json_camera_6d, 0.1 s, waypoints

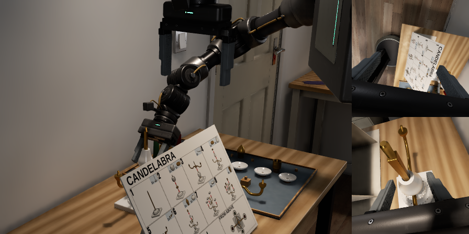R -85 125 1450, -38 85 -37, -86 -18 48, 62. L 33 -77 891, -3 95 30, -83 -19 52, 110. Camera 1507, 3 -95 -31
{"right": {"position": [-0.085, 0.125, 1.450], "rotation": [-0.343, -0.500, -0.795, -0.857, -0.180, 0.483], "gripper": 0.062}, "left": {"position": [0.033, -0.077, 0.891], "rotation": [-0.554, 0.238, -0.798, -0.832, -0.189, 0.521], "gripper": 0.110}}

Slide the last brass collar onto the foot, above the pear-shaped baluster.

{"right": {"position": [-0.084, 0.123, 1.451], "rotation": [-0.348, -0.494, -0.797, -0.856, -0.179, 0.485], "gripper": 0.062}, "left": {"position": [0.033, -0.077, 0.890], "rotation": [-0.553, 0.238, -0.798, -0.832, -0.188, 0.521], "gripper": 0.110}}
